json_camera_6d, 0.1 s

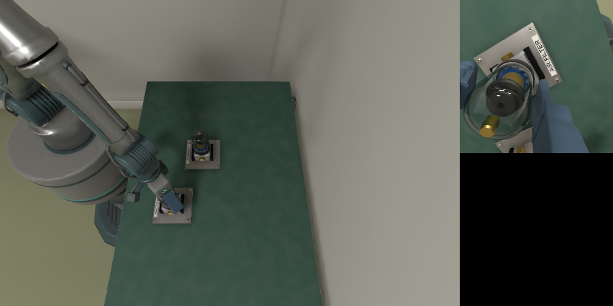R -211 116 796, 0 46 89, -70 -63 32, 71. Base. Camera 1695, 0 -47 -89
{"arm": {"position": [-0.211, 0.116, 0.796], "rotation": [-0.711, 0.623, -0.326, -0.703, -0.633, 0.323], "gripper": 0.071}, "base": [0.000, 0.000, 0.000]}

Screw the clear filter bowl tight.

{"arm": {"position": [-0.213, 0.123, 0.794], "rotation": [-0.528, 0.749, -0.400, -0.849, -0.474, 0.233], "gripper": 0.071}, "base": [0.000, 0.000, 0.000]}
